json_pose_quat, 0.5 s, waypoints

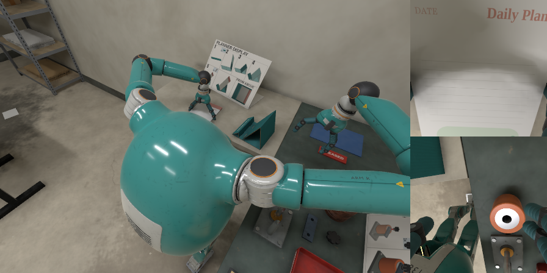R 381 -280 1093, -2 24 -97, 0 -97 -24, 104, tips 0 -61 145, 12 60 147, -12 60 147. L 435 285 870, -1 0 -100, 14 -99 0, 126, tips 0 82 142, 12 -82 142, -12 -82 143. Base. Camera -276 -271 1633, 55 41 -73, 63 -78 4
{"right": {"position": [0.381, -0.280, 1.093], "rotation": [0.119, -0.993, -0.001, 0.008], "gripper": 0.104, "thumb": [0.000, -0.061, 0.145], "index": [0.012, 0.060, 0.147], "middle": [-0.012, 0.060, 0.147]}, "left": {"position": [0.435, 0.285, 0.870], "rotation": [0.000, 0.998, 0.069, -0.004], "gripper": 0.126, "thumb": [0.000, 0.082, 0.142], "index": [0.012, -0.082, 0.142], "middle": [-0.012, -0.082, 0.143]}, "base": [0.000, 0.000, 0.000]}

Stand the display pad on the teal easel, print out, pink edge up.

{"right": {"position": [0.382, -0.280, 1.093], "thumb": [0.000, -0.061, 0.146], "index": [0.012, 0.060, 0.146]}, "left": {"position": [0.435, 0.284, 0.889], "rotation": [0.002, 0.998, 0.069, -0.005], "thumb": [0.000, 0.048, 0.151], "index": [0.012, -0.055, 0.151], "middle": [-0.012, -0.054, 0.151]}}
